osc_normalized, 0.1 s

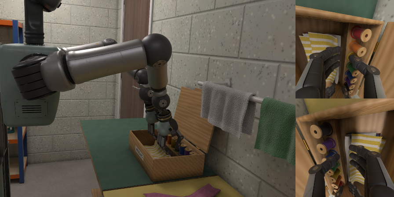R 611 -63 91, 33 3 -94, -94 4 -32, 24, tips 0 -22 145, 23 20 147, 0 20 147, -23 20 147. L 624 94 94, 38 -5 -92, 92 0 38, 20, tips 0 20 145, 23 -18 146, 0 -18 147, -23 -18 147. Base. Camera 118 -1019 527, 35 92 -20, 94 -34 6

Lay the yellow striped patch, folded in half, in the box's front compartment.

[-0.015, 0.001, 0.031, 0.001, 0.036, 0.000, 0.62, 0.000, 0.000, 0.000, 0.000, 0.000, 0.000, 0.000, 0.000, 0.000, 0.000, 0.000, 0.000, -0.017, 0.003, 0.029, 0.003, 0.048, 0.000, 0.67, 0.000, 0.000, 0.000, 0.000, 0.000, 0.000, 0.000, 0.000, 0.000, 0.000, 0.000, 0.000, 0.000, 0.000, 0.000]
